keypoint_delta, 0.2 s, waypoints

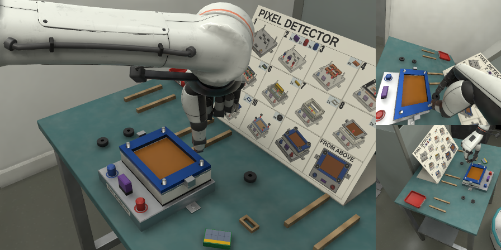R 14 479 617, -1 100 -1, 1 1 100, 8, tips 22 47 176, 22 89 177, 9 63 89, -15 61 79, -32 59 72. Base. Camera 611, -1 59 81, 100 2 0

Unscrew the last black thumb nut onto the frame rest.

R514501515501500510507499493t501510498i501492498m500500500r500500500l501500500 B500500500
